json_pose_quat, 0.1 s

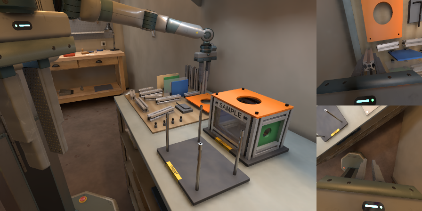R 466 -279 273, 0 0 -100, 0 -100 0, 20. L 584 699 103, 0 0 -100, -75 -66 0, 30. Base. Camera 671 -416 422, -30 86 -41, 95 32 -3
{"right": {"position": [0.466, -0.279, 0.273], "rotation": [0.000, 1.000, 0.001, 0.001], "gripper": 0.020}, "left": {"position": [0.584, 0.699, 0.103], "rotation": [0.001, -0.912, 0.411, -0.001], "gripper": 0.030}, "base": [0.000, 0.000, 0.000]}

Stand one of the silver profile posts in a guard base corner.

{"right": {"rotation": [0.000, 1.000, 0.000, 0.002]}, "left": {"position": [0.583, 0.698, 0.104], "gripper": 0.018}}
